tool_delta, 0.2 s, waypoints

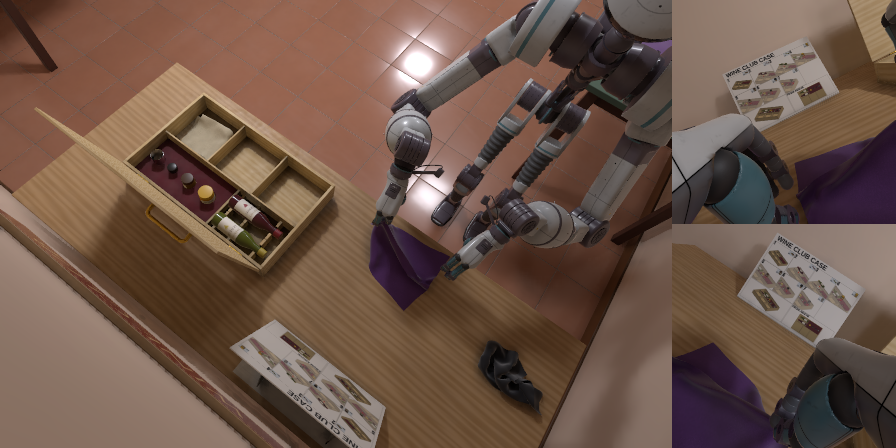R 257 1235 560, 3 100 -6, -53 -4 -85, 0, tips 20 49 153, 30 57 153, 6 63 154. L 459 1270 428, -29 96 -7, 62 24 74, 20, tips 21 -38 153, 30 -78 154, 6 -78 154. Base. Camera 2197, 7 91 40, 100 -8 0

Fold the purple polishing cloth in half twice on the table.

R509498491499500501500t503511496i500495498m500497499 L503504516500498499501t500500500i500500500m500500500 B500500500
